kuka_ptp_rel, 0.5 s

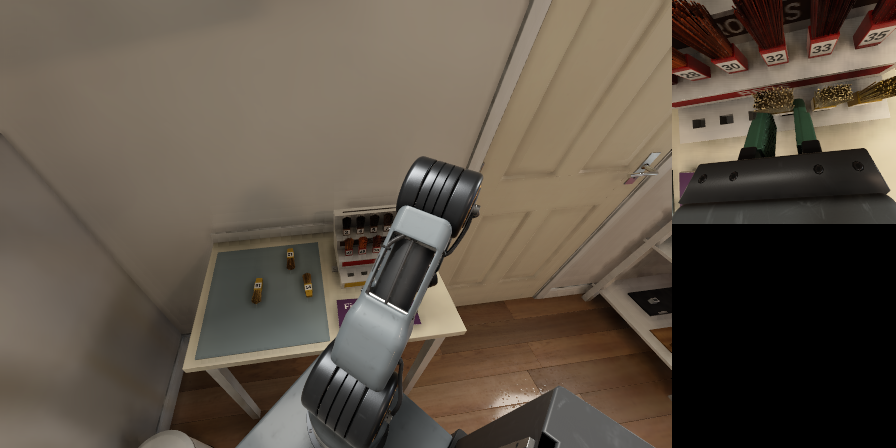R joints 81 39 129 -51 -37 13, 212 -413 81, 54 -46 -70, -65 -76 0, 23. Torso joints 592. Base. Head -48 44. Camera -5 106 783, 48 -53 -70, -74 -67 0

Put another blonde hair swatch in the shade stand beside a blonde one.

PTP_REL {A1 0.30, A2 1.51, A3 -0.33, A4 0.84, A5 -0.80, A6 -1.43}
GRIP(13.8)
